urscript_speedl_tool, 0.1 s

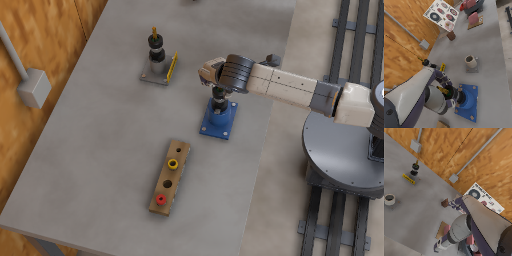R 214 886 1122, 0 100 0, -97 0 26, 96, tips 15 -12 123, 21 106 124, 4 106 125, -13 107 122, -28 104 102. L 53 1039 754, 0 100 0, 40 0 -92, 32, tips 17 -23 124, 24 -70 125, 5 -72 125, -10 -43 56, -22 -42 51. Camera 1184, -2 85 52, 100 2 0

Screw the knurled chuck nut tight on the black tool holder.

speedl(in_tool([0.000, 0.000, 0.000, 0.00, 0.00, 0.00]), a=5) # right
rq_move(0) # right
set_thumb([0.000, 0.000, 0.000]) # right
set_index([0.000, 0.000, 0.000]) # right
set_middle([0.000, 0.000, 0.000]) # right
set_ring([0.000, 0.000, 0.000]) # right
set_little([0.000, 0.000, 0.000]) # right
speedl(in_tool([0.009, 0.002, 0.001, -0.06, 0.01, 1.03]), a=5) # left
rq_move(208) # left
set_thumb([0.000, 0.000, 0.000]) # left
set_index([0.000, 0.000, 0.000]) # left
set_middle([0.000, 0.000, 0.000]) # left
set_ring([0.000, 0.000, 0.000]) # left
set_little([0.000, 0.000, 0.000]) # left
